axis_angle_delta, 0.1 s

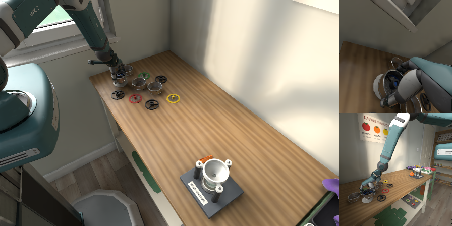R 402 508 60, 0 0 -100, 58 82 0, 76, tips 15 0 125, 21 91 126, 4 92 126. Camera 259 -436 718, 30 62 -72, 90 -43 0

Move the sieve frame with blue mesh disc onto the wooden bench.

position: 0.0 -2.4 0.5; rotation: -0.01 0.00 -1.00 1.5; gripper: 6.1; thumb: 0.0 0.9 0.0; index: 0.0 -0.6 0.1; middle: 0.0 -0.3 0.0
